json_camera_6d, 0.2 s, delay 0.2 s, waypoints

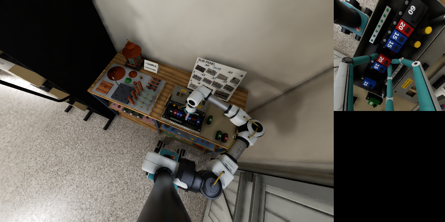R 179 30 969, 1 37 93, 36 -87 34, 30, tips 0 -43 199, 8 7 199, -9 7 199. Base. Camera 989, 0 -37 -93
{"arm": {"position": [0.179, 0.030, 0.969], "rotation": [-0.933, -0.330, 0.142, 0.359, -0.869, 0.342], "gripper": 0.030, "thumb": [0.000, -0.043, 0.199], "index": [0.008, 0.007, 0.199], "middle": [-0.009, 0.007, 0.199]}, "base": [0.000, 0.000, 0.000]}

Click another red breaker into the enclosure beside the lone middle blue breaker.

{"arm": {"position": [0.179, 0.032, 0.966], "rotation": [-0.931, -0.334, 0.148, 0.365, -0.866, 0.341], "gripper": 0.015, "thumb": [0.000, -0.023, 0.198], "index": [0.009, -0.014, 0.198], "middle": [0.000, -0.011, 0.197]}, "base": [0.000, 0.001, 0.000]}
